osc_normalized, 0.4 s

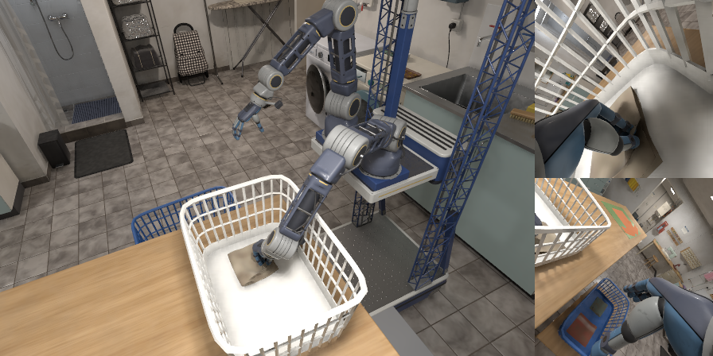R 636 -104 1176, 0 0 -100, 100 0 0, 81, tips 13 -10 103, 18 89 104, 3 90 105, -11 90 102. L 748 254 900, 1 0 -100, -25 97 0, 0, tips 12 -28 105, 18 -42 105, 3 -40 106, -10 -38 103. Camera 980 925 1825, -28 -73 -63, -91 41 -6

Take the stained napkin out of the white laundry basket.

[0.000, 0.000, 0.000, 0.000, 0.000, 0.000, -1.00, 0.000, 0.000, 0.000, 0.000, 0.000, 0.000, 0.000, 0.000, 0.000, 0.000, 0.000, 0.000, 0.006, -0.004, 0.083, 0.000, 0.000, 0.000, 1.00, 0.001, -0.026, -0.012, 0.000, 0.014, -0.007, 0.006, 0.011, -0.006, 0.000, 0.000, 0.000]
